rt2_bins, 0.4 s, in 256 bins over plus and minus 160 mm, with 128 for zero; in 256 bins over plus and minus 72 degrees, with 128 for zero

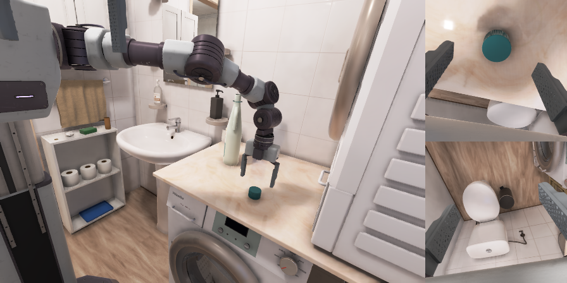R 443 49 1356, 0 0 -100, 0 100 0, 104. L 529 551 965, 0 0 -100, 100 3 0, 104. Camera 735 -65 1332, -52 77 -35, 81 58 7

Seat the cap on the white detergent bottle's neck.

0 128 128 128 128 128 128 0 126 127 110 128 128 128 88
